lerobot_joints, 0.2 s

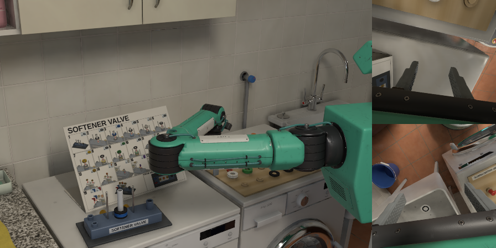R joints 82 66 -62 122 98 -109 56, 460 -332 216, 0 0 -100, 0 100 0, 110. L joints 81 84 -82 125 -92 89 -28, 427 418 94, 0 0 -100, -94 -35 0, 58. Torso joints 607. Base. Camera -1030 911 869, 90 -25 -37, -26 -97 2
{"right_j1.pos": 81.5, "right_j2.pos": 66.4, "right_j3.pos": -61.6, "right_j4.pos": 121.7, "right_j5.pos": 98.2, "right_j6.pos": -109.3, "right_j7.pos": 55.8, "right_grip.pos": 100, "left_j1.pos": 80.7, "left_j2.pos": 83.9, "left_j3.pos": -82.3, "left_j4.pos": 124.9, "left_j5.pos": -91.7, "left_j6.pos": 89.0, "left_j7.pos": -28.4, "left_grip.pos": 52, "t1.pos": 606.9, "forward.pos": 0.0, "left.pos": 0.0, "turn_left.pos": 0.0}

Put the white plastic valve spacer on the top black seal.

{"right_j1.pos": 81.8, "right_j2.pos": 66.4, "right_j3.pos": -61.4, "right_j4.pos": 121.6, "right_j5.pos": 98.5, "right_j6.pos": -109.5, "right_j7.pos": 55.9, "right_grip.pos": 100, "left_j1.pos": 83.0, "left_j2.pos": 75.9, "left_j3.pos": -85.4, "left_j4.pos": 123.4, "left_j5.pos": -92.5, "left_j6.pos": 88.4, "left_j7.pos": -21.0, "left_grip.pos": 52, "t1.pos": 604.3, "forward.pos": 0.0, "left.pos": 0.0, "turn_left.pos": 0.0}
